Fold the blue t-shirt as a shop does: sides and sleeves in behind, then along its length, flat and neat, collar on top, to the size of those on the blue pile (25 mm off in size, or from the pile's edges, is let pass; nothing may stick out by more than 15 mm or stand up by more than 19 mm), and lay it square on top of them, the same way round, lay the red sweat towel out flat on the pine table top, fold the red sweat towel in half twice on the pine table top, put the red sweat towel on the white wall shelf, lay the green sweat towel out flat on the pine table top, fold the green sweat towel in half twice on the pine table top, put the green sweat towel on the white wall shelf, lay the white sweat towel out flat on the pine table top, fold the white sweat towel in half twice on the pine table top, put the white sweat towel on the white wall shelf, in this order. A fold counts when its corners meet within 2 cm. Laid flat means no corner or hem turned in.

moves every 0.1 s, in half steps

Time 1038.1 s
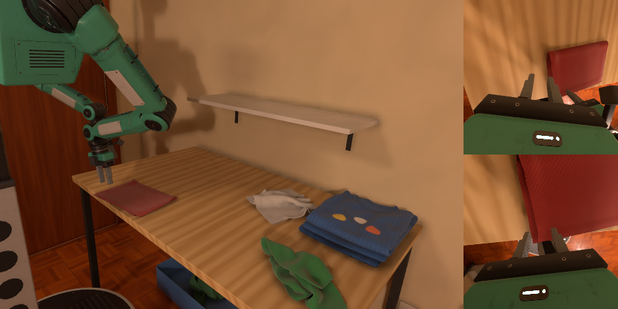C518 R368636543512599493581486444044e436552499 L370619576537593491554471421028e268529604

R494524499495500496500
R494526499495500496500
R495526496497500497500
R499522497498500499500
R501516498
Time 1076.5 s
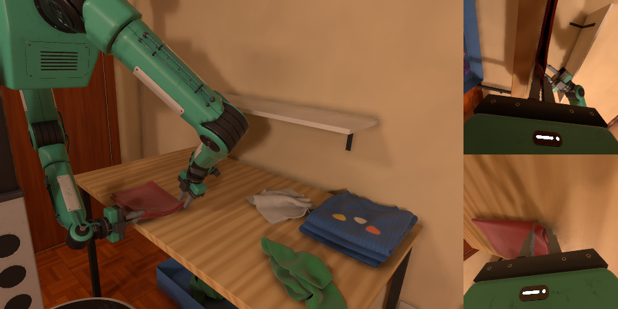C518 R451642518464590525564544437026e491544427 L422642495569503572497400507005e339577506

R504482495495500496500
R508464491491500490500
R502452496489500486500
R484448506485500485500
R459446524482500481500e505492553
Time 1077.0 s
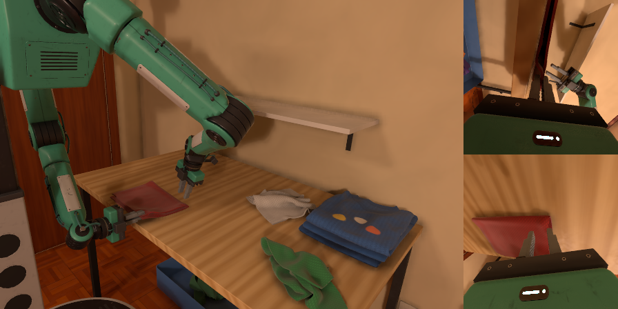C518 R451632518474595516568530433026e494540429 L422642495569503572497400507005e339577506

R439452535482498481500e494500574
R430464539483498484500e481510583
R429476539483500484500e471516586
R428488534489500486500e464520578
R429496532493502491500e460520566
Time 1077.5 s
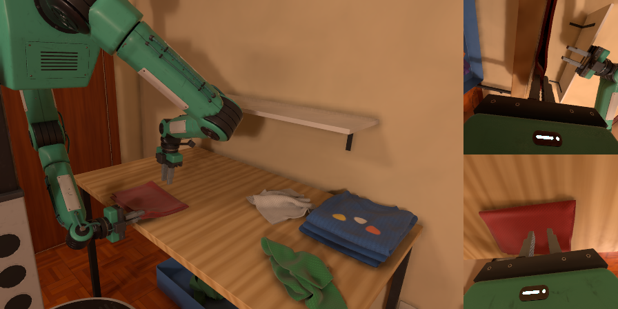C518 R432625529488599503571511431026e488543450 L422641496569503572497400507005e339577506

R429500528494502493500
R424502528494502493500
R421502527496502494500
R421502527496502494500
R422504525496502494500e446516555
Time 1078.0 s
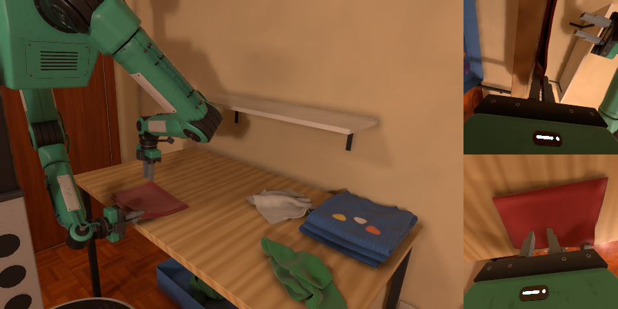C518 R412626536494600498570503429026e475549465 L422642495569503572497400507005e339577506

R421506520496502494500e444514554
R424506519496502494500e440514548
R425506517496504494500e437514545
R428512515498504495500
R432520512500502496500
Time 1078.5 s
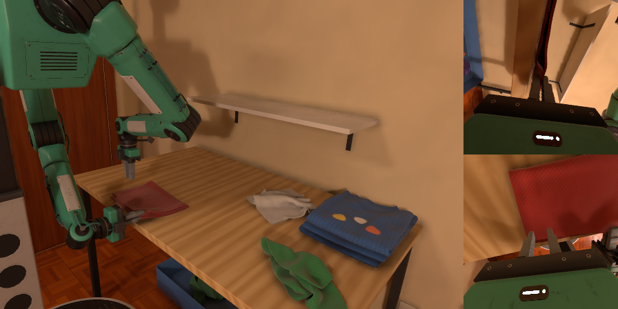C518 R392629541499600495568497427026e458553478 L422641496569503572497400507005e339577506

R432532510500502496500
R438542508499504497500
R449540502499504497500
R463530499
R482516501
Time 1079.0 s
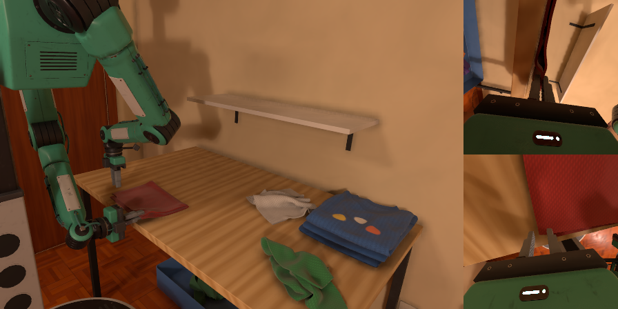C518 R378638543502600494566494425026e442557483 L422641496569503572497400507005e339577506

hold
hold
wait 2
R499498497
hold
hold
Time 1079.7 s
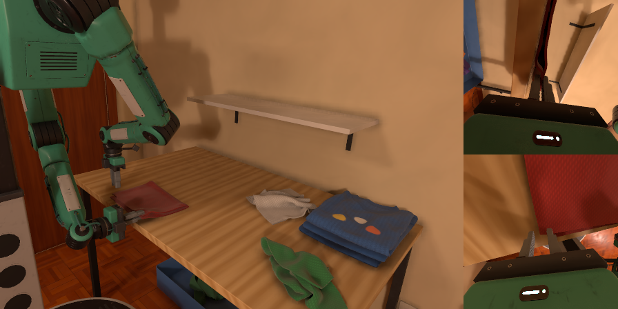C518 R378638543501600494566495425026e441558483 L422641496569503572497400507005e339577506

R499506497499500497500
R497514497497500497500 L498500499
R493518497496500494500 L497500501
R493522497494500493500e474496515 L495498502
R496520498496500494500 L495498502
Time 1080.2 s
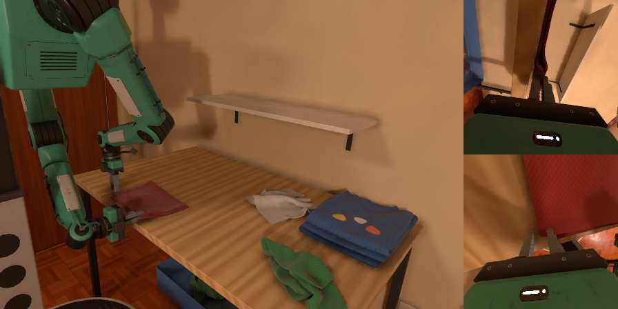C518 R377643542506599490566489426026e437558484 L421642496569503572497400507005e338577507

R501516498 L495498502
R499512497 L497498503
R501510498498500499500 L497498503
R499506497 L495500502
R499504497 L495500502
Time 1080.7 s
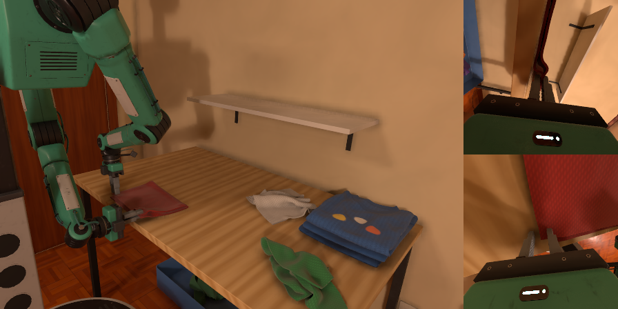C518 R377646542507599489566487426026e434558485 L420642497569503572497400507005e337577508

hold
R499502497502500501500
hold
hold
hold
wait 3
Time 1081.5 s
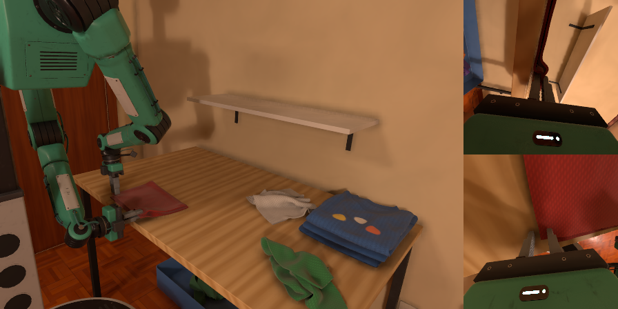C518 R377646542507599490566488426026e434558485 L420642497569503572497400507005e337577508

R499502497500500500495
hold
R498502499500500500495
hold
R498502499502500501495
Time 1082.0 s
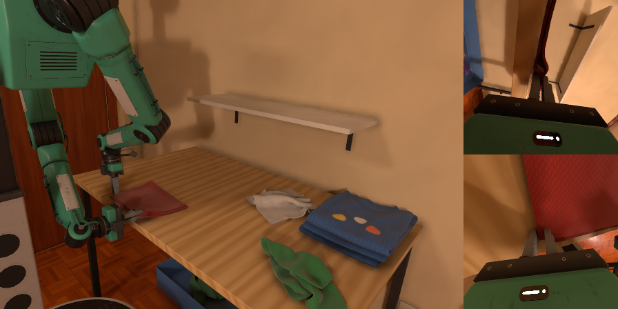C518 R378646542507599489566487426017e434558485 L420642497569503572497400507005e337577508

hold
R499502497502500501496 L501498498
hold
R499502497500500500497
hold
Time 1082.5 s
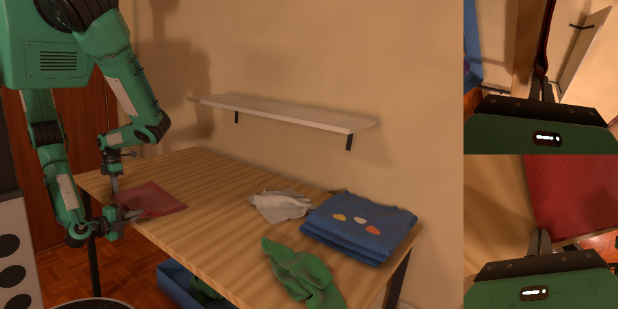C518 R377646543507599490566488425005e434558485 L421641497569503572497400507005e337577508

R499502497500500500497
hold
hold
hold
hold
R502502496500500500504
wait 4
R499494497
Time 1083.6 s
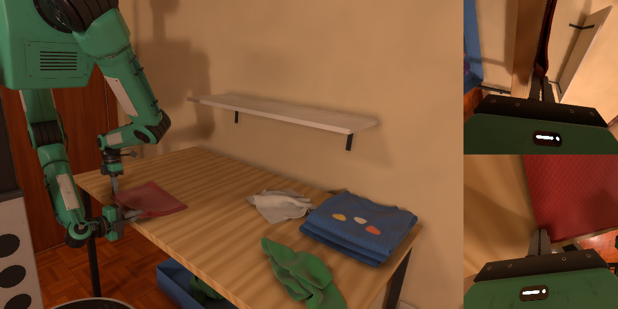C518 R377646542507599490565487425002e434558485 L420641497569503572497400507005e337577508

R502486496
R502484496
R501484498
R499488497
hold
